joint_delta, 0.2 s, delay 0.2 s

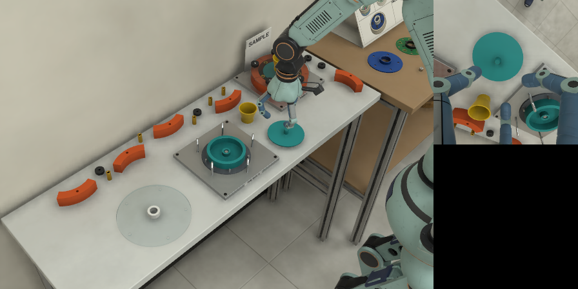R joints -7 23 116 -1 34 -80, 422 51 925, 0 0 -100, 5 100 0, 64, tips 0 -48 147, 29 17 136, -33 19 140. Torso joints 288. Base. Camera -85 1023 1932, 42 -55 -72, -79 -61 1

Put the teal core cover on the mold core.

R527526526500448473469t500521486i490494498m514491493
